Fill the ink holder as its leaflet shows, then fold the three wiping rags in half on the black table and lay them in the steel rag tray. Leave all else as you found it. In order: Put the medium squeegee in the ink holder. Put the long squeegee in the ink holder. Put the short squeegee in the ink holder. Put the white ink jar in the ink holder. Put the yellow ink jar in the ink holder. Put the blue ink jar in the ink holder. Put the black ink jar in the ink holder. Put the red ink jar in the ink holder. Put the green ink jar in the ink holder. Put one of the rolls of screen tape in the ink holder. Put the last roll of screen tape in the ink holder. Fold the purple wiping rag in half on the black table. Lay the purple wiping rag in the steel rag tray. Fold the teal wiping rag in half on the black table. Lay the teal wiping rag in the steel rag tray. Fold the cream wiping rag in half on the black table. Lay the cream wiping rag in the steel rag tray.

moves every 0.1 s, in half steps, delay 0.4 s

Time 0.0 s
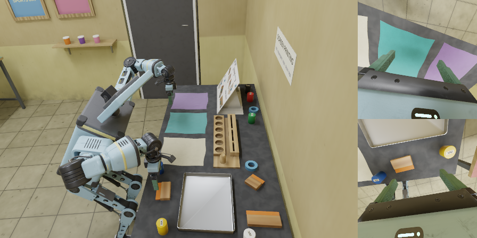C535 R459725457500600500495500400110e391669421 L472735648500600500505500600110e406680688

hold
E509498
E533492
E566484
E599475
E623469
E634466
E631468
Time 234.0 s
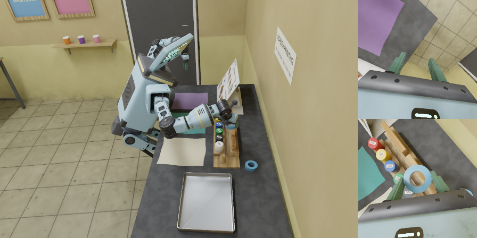C535 R561735561529586543584500445066e473710534 L502732770500600500476500597060e443693818

R469516441500496500500
R479520444
R487522446
R491526448e504508499
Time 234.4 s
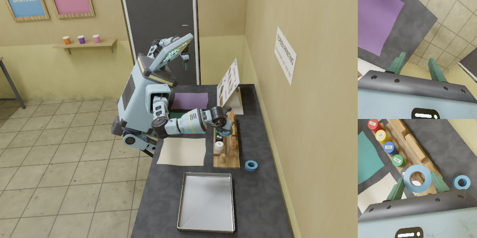C535 R551735546527586544586500449066e463708533 L502732770500600500476500597060e443693818

R493530451
R495530460
R496528469
R496522481
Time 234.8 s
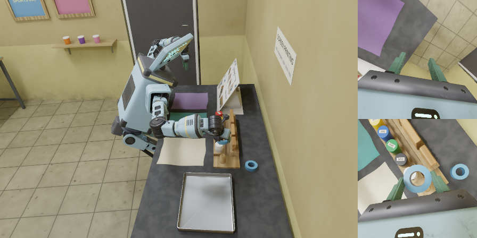C535 R546740534526585545587500450067e460708533 L502732770500600500476500597060e443693818

R498518489
R499512496
R502508499
hold
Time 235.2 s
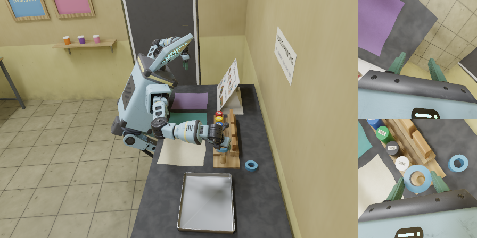C535 R545746526526586545587500450067e461709533 L502732770500600500476500597060e443694818

R500500500
hold
hold
R500502500
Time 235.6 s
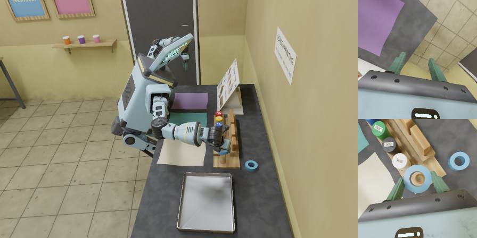C535 R545749525526586545587500450067e461709533 L502732770500600500476500597060e443694818

R501508502
R503510501
R502510499
R502512499
R502512499
R503510501
R501510502
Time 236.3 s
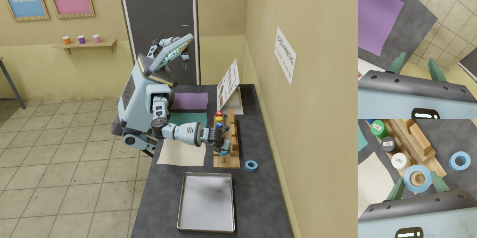C535 R545750525526586545587500450067e462709533 L502732770500600500476500597060e443694818

R499512503
R498512501
R499510498
R499510498
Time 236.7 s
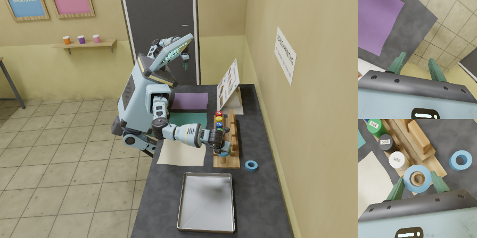C535 R546752525526586545587500450067e462709533 L502732770500600500476500597060e443694818

R500510500
R502510499
R502512499
R500512500
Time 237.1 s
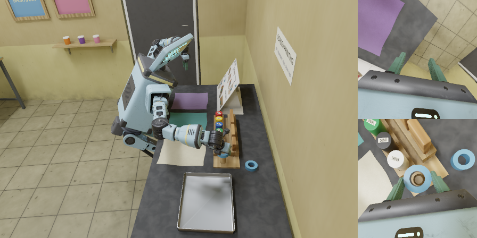C535 R546755525526586545587500450067e461710533 L502732770500600500476500597060e443694818

R498512501
R500512500
R500512500
R501510502
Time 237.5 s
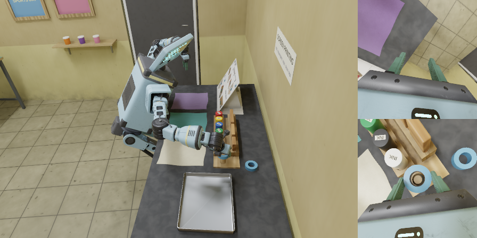C535 R546758525526586545587500450067e462710533 L502732770500600500476500597060e443694818

R501510502
R501512502
R500512500
R500510500
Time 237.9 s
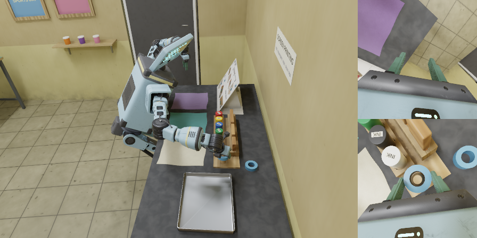C535 R546760525526586545587500450067e462710533 L502732770500600500476500597060e443694818

R500510500
R500510500
R500512500
R500512500
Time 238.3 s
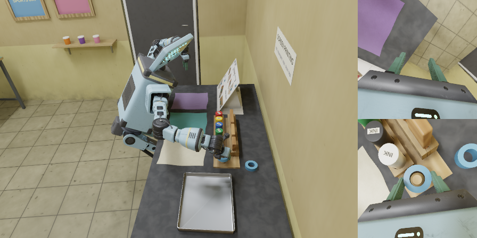C535 R546763525526586545587500450067e462710533 L502732770500600500476500597060e443694818

R500510500
R500510500
R500512500
R500512500
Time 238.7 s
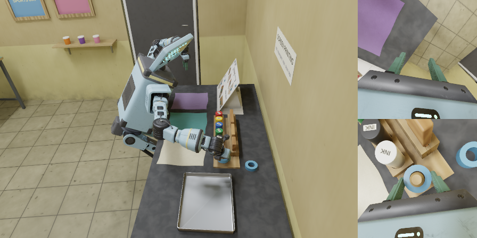C535 R546765525526586545587500450067e462710533 L502732770500600500476500597060e443694818

R500510500
R500506500
R500506500
hold
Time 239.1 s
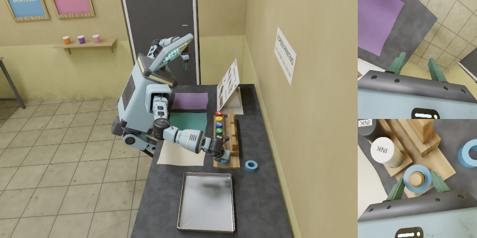C535 R546768525526586545587500450067e462711533 L502732770500600500476500597060e443694818

R500504500
R500506500
R500508500
R500500500
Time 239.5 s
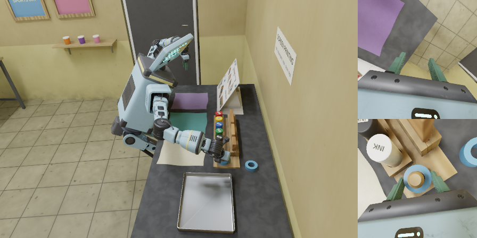C535 R546770525526586545587500450067e463711533 L502732770500600500476500597060e443694818

hold
hold
hold
hold
hold
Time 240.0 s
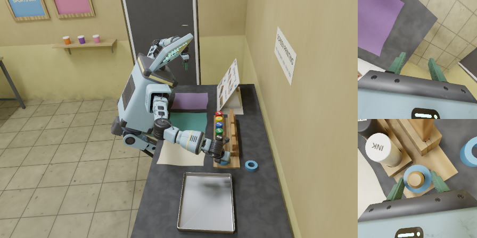C535 R546770525526586545587500450067e463711533 L501732770500600500476500597060e443694818

R500500500500500500517
hold
hold
hold
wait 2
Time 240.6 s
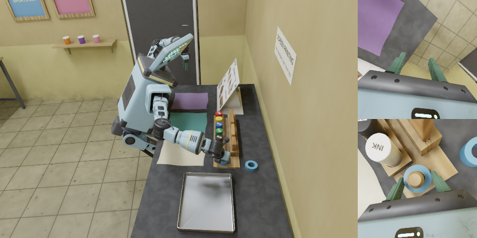C535 R546770525526586545587500450076e463711533 L502732770500600500476500597060e443694818

R499496498
R498490497
R494480492
R492470488
R493460486
R493454483
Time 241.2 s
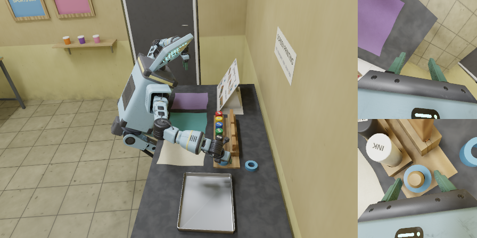C535 R546769525526586545587500450084e463711533 L502732770500600500476500597060e443694818

R498456482500504500500
R504462485500508500500
R515472487500514500500
R528480488500520500505
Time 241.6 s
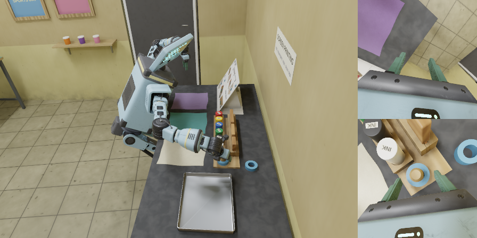C535 R544763522526586545587500450084e462710533 L502732770500600500476500597060e443694818

R539490490500526500500
R548498492500530500500
R549502491500532500497
R551504489500532500500
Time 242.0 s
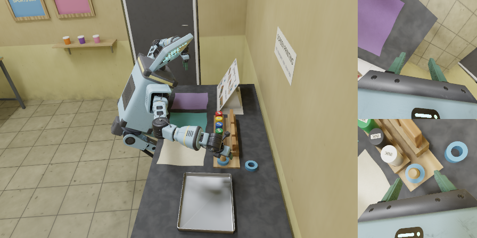C535 R546754519530586542582499443084e462709533 L502732770500600501476500597060e443694818

R549504491500532500500
R549502491500532500500
R550502488500532500500
R550504488500532500500
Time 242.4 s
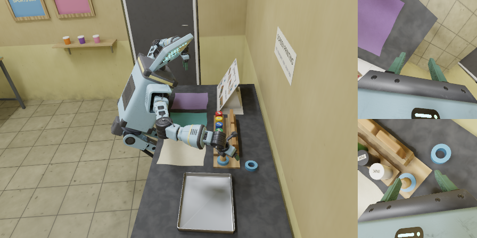C535 R556754516538586535567500426086e467709534 L502732770500600501476500597060e443694818

R548506489500530500505
R546510490499528498500
R542516493499524498497
R534524496500518500500
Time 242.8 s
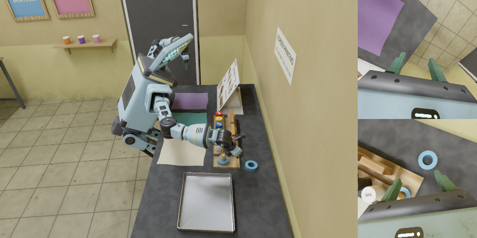C535 R568754514545586525547500412086e473710534 L502732770500600501476500597060e443694818

R528532498500510500500
R523538501500506500500
R518540505
R513538505
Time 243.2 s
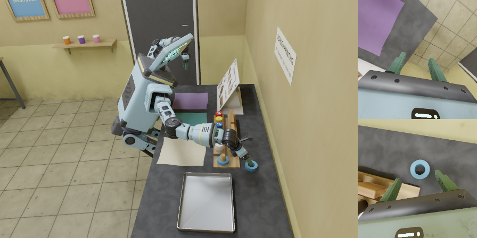C535 R577757512549586515529500404088e479712536 L502732770500600501476500597060e443694818

R509534503
R509530503
R507526503
R504518502
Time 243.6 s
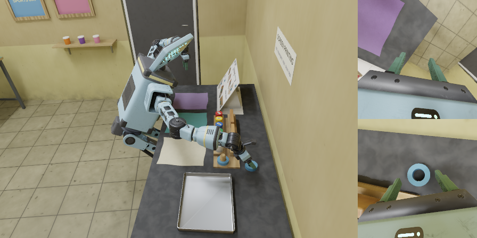C535 R582766513550586513525501403088e484714537 L502732770500600500476500597060e443694818

R503510501
R502506499
R500504500
hold
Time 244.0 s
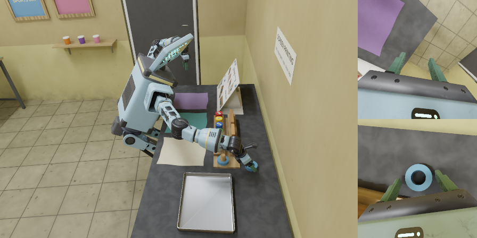C535 R584772513550586513525500403088e487716538 L502732770500600500476500597060e443694818

hold
hold
R501502497500500500486
R501504494500500500460
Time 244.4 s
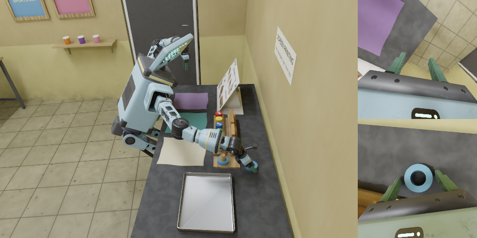C535 R584773513550586513525500403088e487717538 L502732770500600500476500597060e443694818

R501502494500500500460
R502500499500500500460
R500500500500500500490
R500500500500500500490
R500500500500500500490
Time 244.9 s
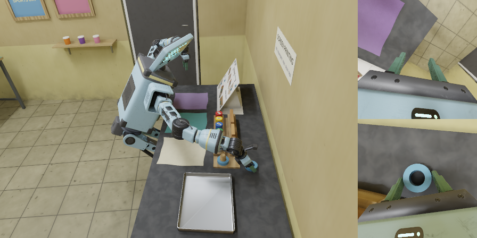C535 R584774512550586513525500403067e488717538 L502732770500600500476500597060e443694818

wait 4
R500496500
R500490500
R500482500
R499474498
R494464499500498500500
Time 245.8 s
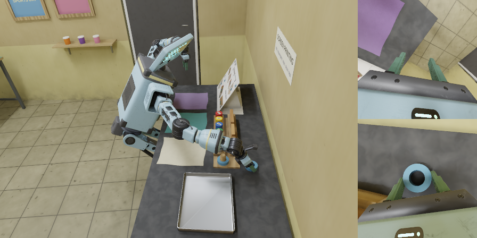C535 R584774512550586513525500403066e488717539 L502732770500600500476500597060e443694818

R488456501500496500500
R479448502500492500500
R471446503500490500500
R466450507500486500500
